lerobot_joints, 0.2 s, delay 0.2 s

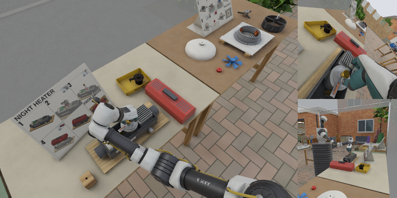R joints 45 10 62 -31 -112 95, 524 -421 137, 0 0 -100, -38 -93 0, 12, tips 17 28 124, 16 65 125, 7 45 63, -10 43 56, -22 42 51. Torso joints 358. Base. Camera 239 -42 931, 25 -54 -80, -92 -40 -1
{"j1.pos": 44.5, "j2.pos": 10.1, "j3.pos": 61.7, "j4.pos": -30.6, "j5.pos": -111.9, "j6.pos": 94.8, "grip.pos": 12, "thumb_x.pos": 16.7, "thumb_y.pos": 28.3, "thumb_z.pos": 124.3, "index_x.pos": 15.5, "index_y.pos": 65.3, "index_z.pos": 125.4, "middle_x.pos": 6.9, "middle_y.pos": 45.0, "middle_z.pos": 62.9, "ring_x.pos": -9.8, "ring_y.pos": 43.0, "ring_z.pos": 55.9, "little_x.pos": -21.8, "little_y.pos": 41.7, "little_z.pos": 51.1, "t1.pos": 357.9, "forward.pos": 0.0, "left.pos": 0.0, "turn_left.pos": 0.0}

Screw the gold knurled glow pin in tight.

{"j1.pos": 43.7, "j2.pos": 10.1, "j3.pos": 63.1, "j4.pos": -30.8, "j5.pos": -111.3, "j6.pos": 92.5, "grip.pos": 12, "thumb_x.pos": 16.9, "thumb_y.pos": 26.9, "thumb_z.pos": 124.2, "index_x.pos": 15.5, "index_y.pos": 66.3, "index_z.pos": 125.3, "middle_x.pos": 6.9, "middle_y.pos": 44.7, "middle_z.pos": 62.8, "ring_x.pos": -9.9, "ring_y.pos": 42.4, "ring_z.pos": 56.0, "little_x.pos": -21.2, "little_y.pos": 41.4, "little_z.pos": 51.1, "t1.pos": 358.0, "forward.pos": 0.1, "left.pos": 0.0, "turn_left.pos": 0.0}
